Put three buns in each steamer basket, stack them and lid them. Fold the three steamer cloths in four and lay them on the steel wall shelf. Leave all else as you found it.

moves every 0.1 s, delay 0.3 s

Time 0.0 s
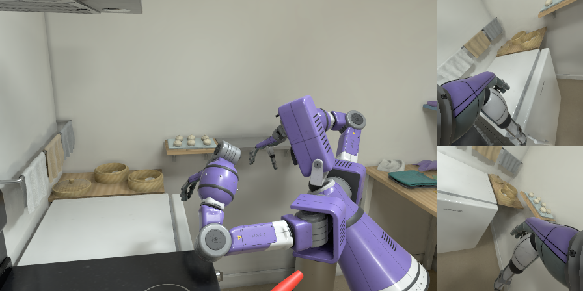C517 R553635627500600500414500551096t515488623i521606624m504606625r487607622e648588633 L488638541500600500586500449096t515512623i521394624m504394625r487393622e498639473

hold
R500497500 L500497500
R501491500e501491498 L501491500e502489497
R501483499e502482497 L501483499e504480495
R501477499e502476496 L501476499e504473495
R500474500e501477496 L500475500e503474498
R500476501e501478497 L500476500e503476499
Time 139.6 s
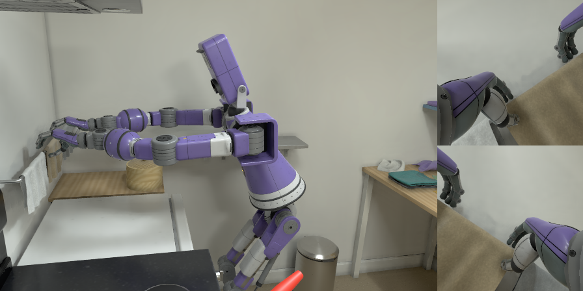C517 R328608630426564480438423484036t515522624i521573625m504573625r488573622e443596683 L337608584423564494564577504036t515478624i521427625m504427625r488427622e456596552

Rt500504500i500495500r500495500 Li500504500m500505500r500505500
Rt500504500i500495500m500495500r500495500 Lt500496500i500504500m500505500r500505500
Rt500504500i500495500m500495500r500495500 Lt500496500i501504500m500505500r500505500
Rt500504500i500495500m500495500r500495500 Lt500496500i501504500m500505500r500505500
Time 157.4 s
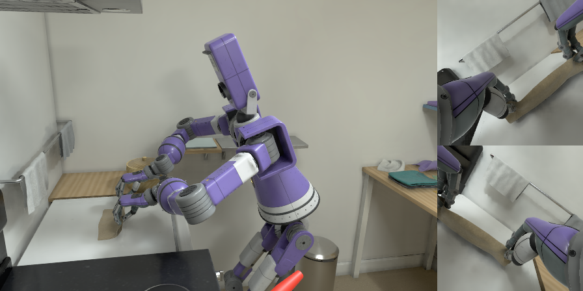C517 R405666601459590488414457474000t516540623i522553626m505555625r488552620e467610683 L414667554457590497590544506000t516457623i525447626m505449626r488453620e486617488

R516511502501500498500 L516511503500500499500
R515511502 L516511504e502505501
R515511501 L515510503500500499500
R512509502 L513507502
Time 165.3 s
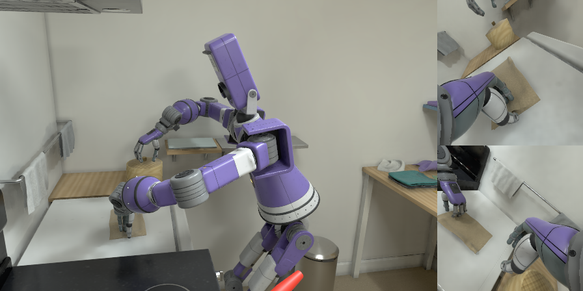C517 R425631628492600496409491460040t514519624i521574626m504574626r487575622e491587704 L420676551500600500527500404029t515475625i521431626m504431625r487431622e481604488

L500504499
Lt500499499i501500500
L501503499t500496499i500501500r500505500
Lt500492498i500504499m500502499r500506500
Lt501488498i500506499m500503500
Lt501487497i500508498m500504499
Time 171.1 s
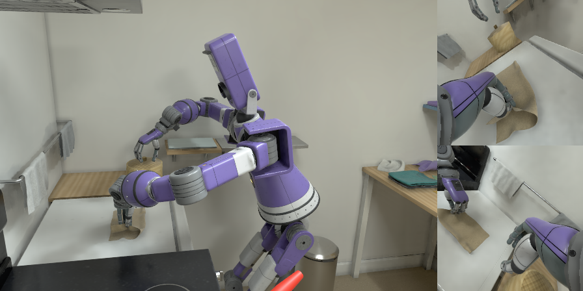C517 R425631628492600496409491460040t514519624i521574626m504574626r487575622e491587704 L419671554500600500527500404000t510450620i520449624m504443626r487451622e480602489

L500503497501501501500
L500505494503502501500
L501506491505503501500
L502505491505503501500
L502506491505502501500
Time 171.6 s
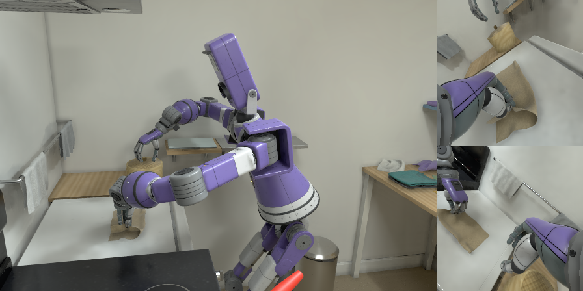C517 R425631628492600496409491460040t514519624i521574626m504574626r487575622e491587704 L419672553499600501526501404000t510450620i519449624m504443626r487451622e480602488

L501506493504502501500
L501504495503501501500
hold
hold
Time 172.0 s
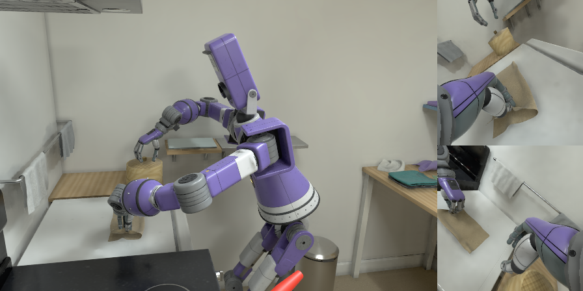C517 R425631628492600496409491460040t514519624i521574626m504574626r487575622e491587704 L420675550498600509522509403000t510450620i519449624m504443626r487451622e484608486

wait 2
L500500501
L499499502t507488494i500509496m500508496r500498500
L499499502t505506501i501496500m500499498r500493500
L499499502t505512504i501494501m500500499r500492500
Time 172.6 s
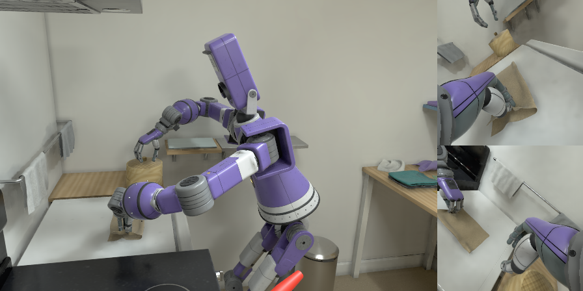C517 R425631628492600496409491460040t514519624i521574626m504574626r487575622e491587704 L420675549497599510522510403000t510450620i519449624m504443626r487451622e485608485

L499500502t505520505i501487502m500495500r500488500
L498500502t505516504i501491501m500498500r500495500
L498501502t502513501i501490500m500493500r500492500
L499500502t500511500i500490500m500490500r500490500
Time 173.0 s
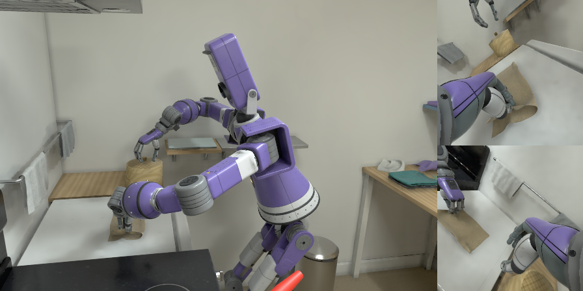C517 R425631628492600496409491460040t514519624i521574626m504574626r487575622e491587704 L420674550497599510522510403000t511455621i520446624m504442625r488445622e484608486

Lm500490500r500490500
hold
Lt500501500
hold
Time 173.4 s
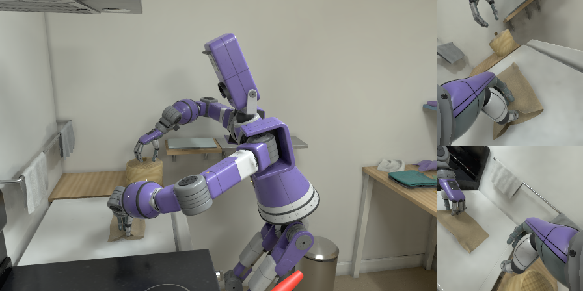C517 R425631628492600496409491460040t514519624i521574626m504574626r487575622e491587704 L419674551497599510522510403028t516475625i521431625m504432625r487432622e484608487

hold
L500502500
L499503501
L499503501
L500503501
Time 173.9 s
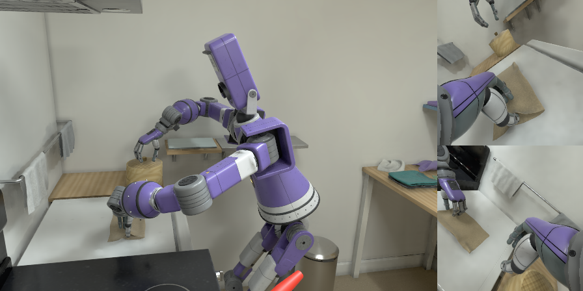C517 R425631628492600496409491460040t514519624i521574626m504574626r487575622e491587704 L419674551497599510522510403034t515478625i521429625m504428625r487428622e484608487

L501503501
L500503501
L500502501500501499500
hold
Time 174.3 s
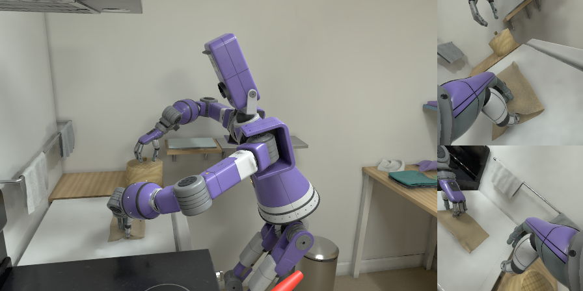C517 R425631628492600496409491460040t514519624i521574626m504574626r487575622e491587704 L419676551497599510522510403034t515478625i521429625m504428625r487428622e483609487

L500501500500500500500
hold
Lt499500499
hold
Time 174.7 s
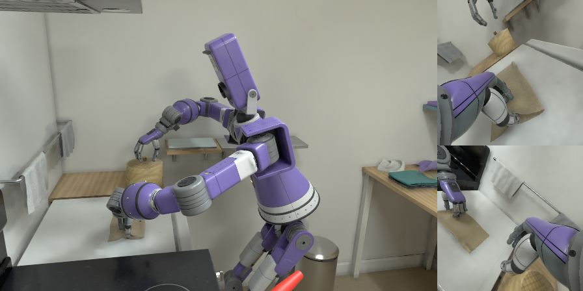C517 R425631628492600496409491460040t514519624i521574626m504574626r487575622e491587704 L419676552498599510521510403034t515478625i521429625m504428625r487428622e483609488

L500502500
L500502500
L500503500
Lt500501501
Li500501500r500502500
L499504500t501496500i500503500m500501500r500506500
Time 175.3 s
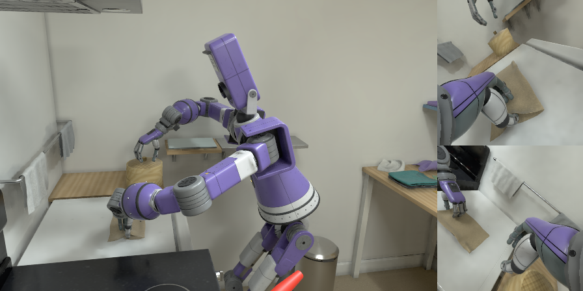C517 R425631628492600496409491460040t514519624i521574626m504574626r487575622e491587704 L419677551498599510522510403034t515477624i521429625m504428625r487428622e483609488

Lt500495499i500504499m500502499
L500504501t500493499i500504499m500503500r500504500
Lt500490498i500506498m500504499r500502500
L500503502t501490498i500506499
L500502503t501490498i500506499m500504499r500502500
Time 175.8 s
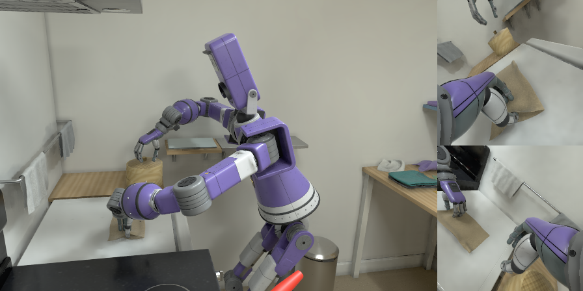C517 R425631628492600496409491460040t514519624i521574626m504574626r487575622e491587704 L419677551498600509522510403028t515474623i521432625m504430625r487434622e483609488

L500502503t501492498i500505499m500504499r500503500
L499502503t501494499i500504500m500504500r500503500
L499502503t500496499i500504500m500503500r500503500
L499502503t500497499m500503500r500503500
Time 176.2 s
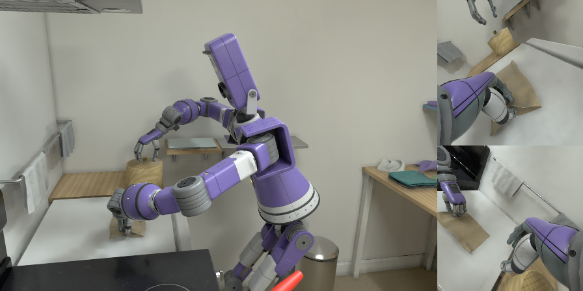C517 R425631628492600496409491460040t514519624i521574626m504574626r487575622e491587704 L419677552498600510522510403011t516462621i521439623m504434624r487436622e483610488

L500503503t500496499i500504499m500503500r500503500
L500503502m500503500r500503500
L500503502t500496499
L500504503t500495499i500503500m500502500r500502500
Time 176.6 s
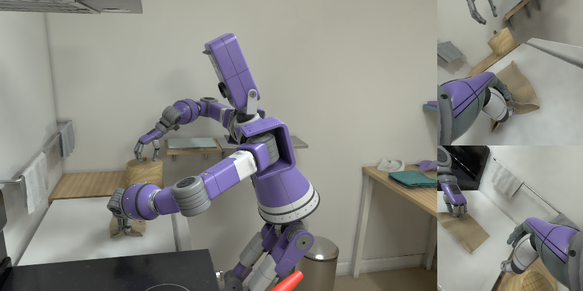C517 R425631628492600496409491460040t514519624i521574626m504574626r487575622e491587704 L418678553498599510522510403002t516458620i521444623m504439623r487440622e482610489

L500504503i500504500r500502500
L500504503m500502500
L500504502t500493498i499505499m500502500r500502500
L500504503m500502500r500502500
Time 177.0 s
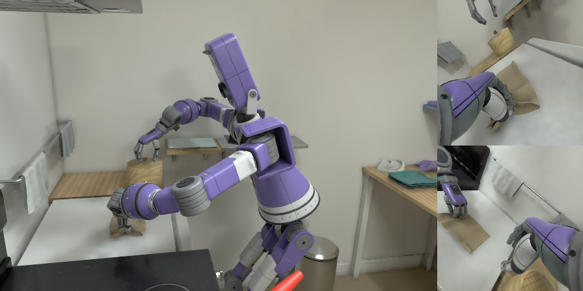C517 R425631628492600496409491460040t514519624i521574626m504574626r487575622e491587704 L418678554497599510522511403000t516458621i521444623m504441623r487442622e482611490

L500504503t501492498m500502500
Li500506498r500502500
L500504501t501492497
Lt501491497i500507498m500502499
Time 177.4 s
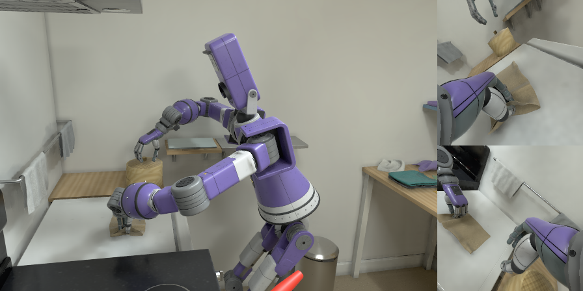C517 R425631628492600496409491460040t514519624i521574626m504574626r487575622e491587704 L418677555497599510522511403000t516458621i520445624m504443624r487445622e481611490

L501503501
hold
Lm500502500r500501500
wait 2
Li500508497m501502499
L500500500t501490496
L501501500
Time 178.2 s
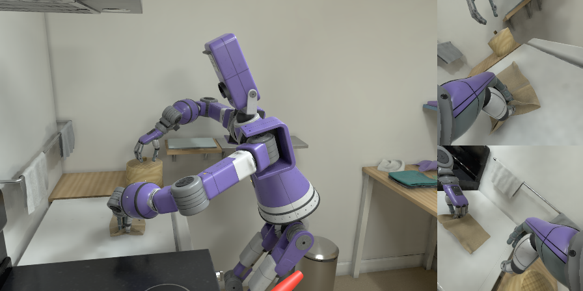C517 R425631628492600496409491460040t514519624i521574626m504574626r487575622e491587704 L418677556497599510522510403000t516458622i521444624m504445624r487447622e481611490

L501500501t501490497
L501498501
L500496501
L499494500m500502499r500501500
L499494500500500499500i499509497
L500494501
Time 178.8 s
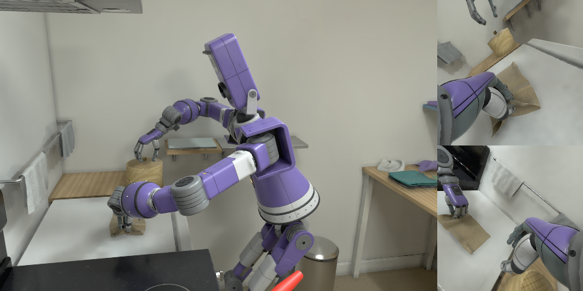C517 R425631628492600496409491460040t514519624i521574626m504574626r487575622e491587704 L418677556498599510522510403000t516457622i522444625m505445624r487447622e481610490

L500494502
L500493501t501490496m500503500r500501500
L500495500
Li499509497m500503499
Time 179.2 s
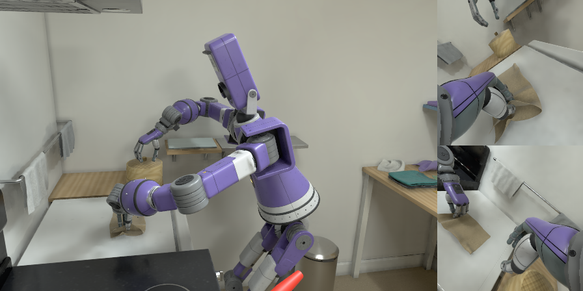C517 R425631628492600496409491460040t514519624i521574626m504574626r487575622e491587704 L418674556498599510522510403000t516457622i522444625m505445624r487448622e481609490

L500499500i499510497
hold
hold
Lt502489496m500503499r500501500
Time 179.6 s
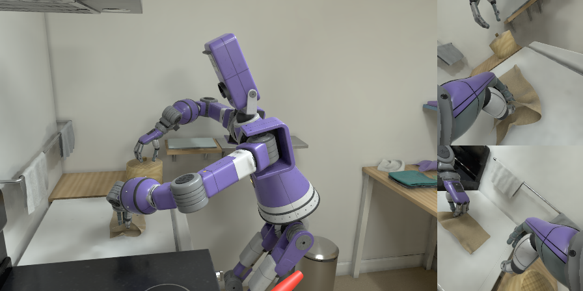C517 R425631628492600496409491460040t514519624i521574626m504574626r487575622e491587704 L418673557499599510522510403000t515457622i522445625m505446624r487449622e481608490

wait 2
L500501497
L501502493i498510496
L502503491
L502503491
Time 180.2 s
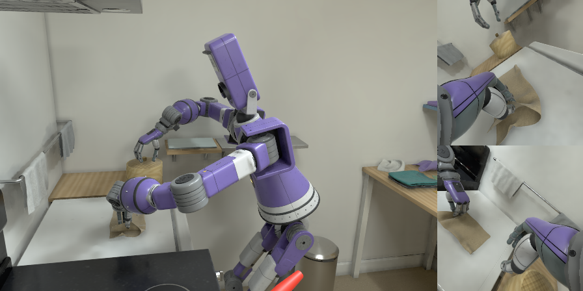C517 R425631628492600496409491460040t514519624i521574626m504574626r487575622e491587704 L418672556498599510522510403000t515457622i522445625m504446624r487450622e481608490

L502503491
L502503491
L503503491
L503502491
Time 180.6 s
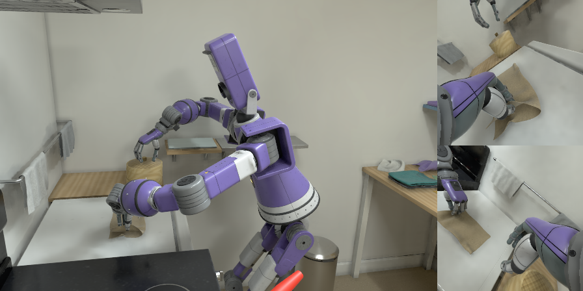C517 R425631628492600496409491460040t514519624i521574626m504574626r487575622e491587704 L419673553498599510522510403000t514457622i521445625m504446624r488450622e482609488

L502502491
L502503491
L501502493
L501501496
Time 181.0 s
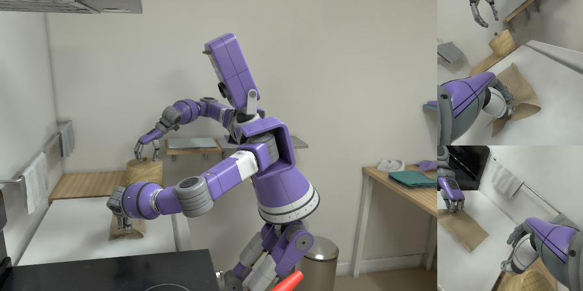C517 R425631628492600496409491460040t514519624i521574626m504574626r487575622e491587704 L420674549498599510522510403000t514457622i521445625m504446624r488450622e484609486

hold
hold
hold
L500499499
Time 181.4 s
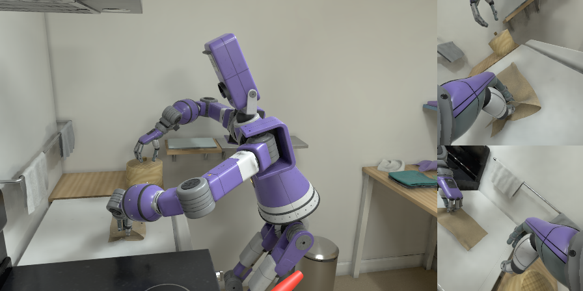C517 R425631628492600496409491460040t514519624i521574626m504574626r487575622e491587704 L420675547498599510522510403000t514457622i521445625m504446624r488450622e486610485

L500498499t502491497i500508497m500502499r500499500
L499498498t501501500i500500499m500496500r500493500
L499498498t501506502i500498500m500496501r500492500
L500498497t500514502i500491500m500490501r500488500e501495498
L500498497t500510502i500495500m500496501r500495500
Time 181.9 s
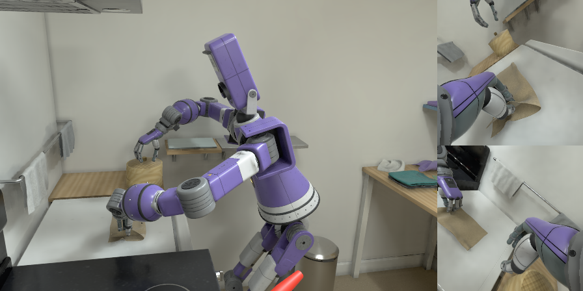C517 R425631628492600496409491460040t514519624i521574626m504574626r487575622e491587704 L420675547499599510522510403000t515457622i521445625m504446624r488449622e486610485

L500498497t500510500i500492500m500493500r500492500
L501498498t500502500i500498500m500499500r500498500
L501498498t500506500i500494500m500494500r500493500
L500498497t500507500i500493500m500492500r500492500
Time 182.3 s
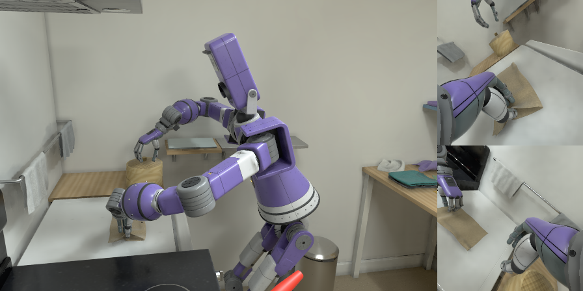C517 R425631628492600496409491460040t514519624i521574626m504574626r487575622e491586704 L420674545498599510522510403015t515468624i521438625m504438625r487439622e486608484

Lm500493500r500493500
hold
hold
L500500500500500501500
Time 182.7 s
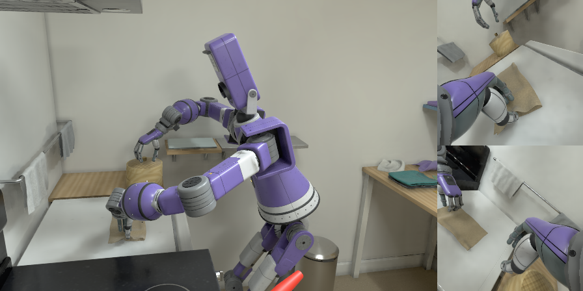C517 R425631628492600496409491460040t514519624i521574626m504574626r487575622e491586704 L421673544498599510522510403029t515475624i521431625m504431625r487430622e486608484

hold
hold
hold
R501501494 L501499499t500501500i500499500
R501502487500501500500t501502500i500499500m500499500r500499500 L501498497t500502500m500499500r500499500
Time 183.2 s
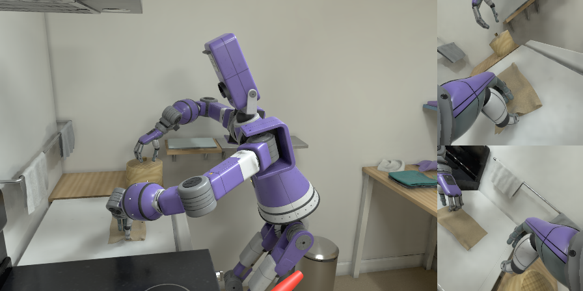C517 R425631628492600496409491460040t514519624i521574626m504574626r487575622e491586704 L421673544498599510522510403033t515477624i521429625m504429625r487428622e487608484

R502504478t501501500 L500496495i500499500
R503506472500501500500r500498500 L500495494t500502500i500498500m500498500r500498500
R505509466500501501500t500505499i500497499m500498499 L501494492m500498500r500498500
R505510459500502501500t500502500i500498500m500498500r500498500 L502493490t500503500i500497500m500497500r500497500
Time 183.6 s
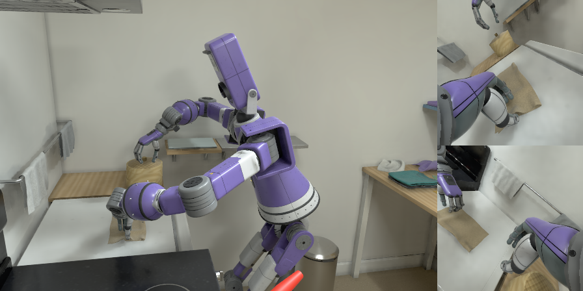C517 R425632625492600496409491461039t515520624i521574626m504574626r487574622e489586703 L421672544498599510522510403035t515478624i521428625m504428625r487428622e487608483

R505511456t500503500i500498500m500499500e461499470 L501493489
R504511454500502501500t500506499i500496500m500498500r500498500 L500492489t500503500i500498500m500498500r500498500
R505512455t500501500i500499500m500499500 L500491487m500498500
R505512457500502500500t500505499i500497499m500497499r500498500 L501490486501499499500t500502500i500498500m500498500r500498500
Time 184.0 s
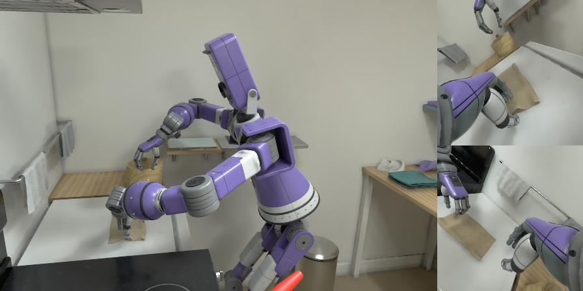C517 R428635610491600496408490462034t515523624i521571625m504572625r488572622e477587696 L421670540498599510522510403040t515481624i521426625m504425625r487425622e489607481

R505511466t500498501i500501500m500498500 L500492488504496498500
R503509475499501501500t500501500i500498500m500499500e483503476 L500493490506492497500t500502500i500498500m500498500r500498500
R501507484t500505499i500496500m500499500 L500495493508489496500m500499500
R501506488t500499500i500501500m500501500 L500496494510487496500t501502500i500498500m500498500r500498500e511501492
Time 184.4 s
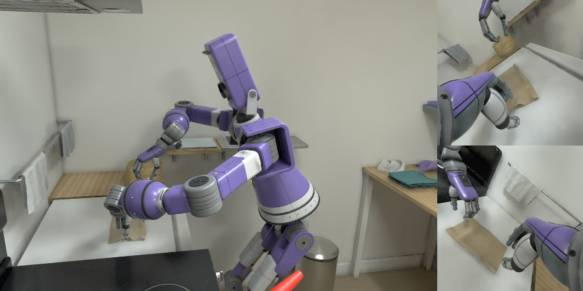C517 R430640592491600497407490465027t515527624i521568625m504570625r488570622e462588680 L422666535498599511523511403045t515483624i521424625m504423625r487423622e491605479

R501506489i500502500m500499500 L500497494510487496500m500499500
R501506489500501500500i500502500r500499500 L500497493510487495500t500502500i500498500m500499500r500498500
R501507490 L500497493511487495500m500499500
R502506490 L500497492511487495500m500498500
